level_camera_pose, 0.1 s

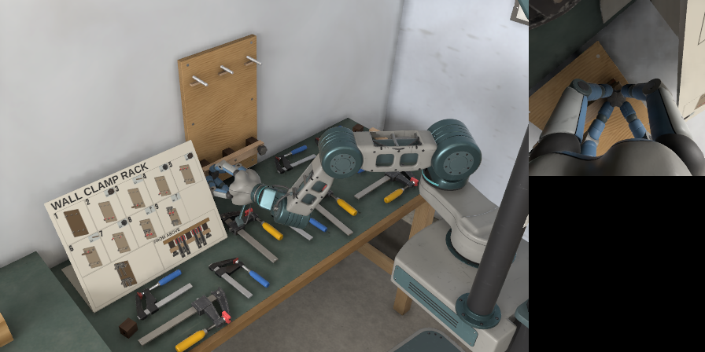R -140 997 1295, -77 9 63, -16 -98 -6, 25, tips 0 -23 157, 23 0 157, 0 21 156, -22 0 157. Base. Camera 1119, 0 61 79, 100 0 0
R465749574423509563484402494025t500500500i500500500m500500500r500500500 B500500500

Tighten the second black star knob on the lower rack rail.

R469748571421514560480402495032t500496500i504500500m500504500r496500500
